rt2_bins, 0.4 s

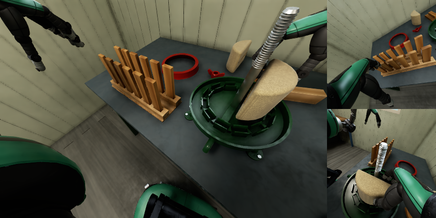R 510 -99 189, -39 11 -91, 23 97 2, 46, tips 14 10 124, 21 71 126, 4 70 125, -13 69 122, -28 68 110. L 379 402 274, 0 0 -100, -100 0 0, 96, tips 15 12 123, 21 -106 124, 4 -106 125, -13 -107 122, -28 -104 102. Base. Camera 218 35 381, 52 32 -79, 37 -92 -13

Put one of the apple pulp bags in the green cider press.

0 128 130 121 128 131 128 174 130 128 128 128 128 128 128 128 128 128 127 128 128 128 128 128 128 128 128 128 128 0 128 128 128 128 128 128 128 128 128 128 128 128 128 128 128 128 128 128
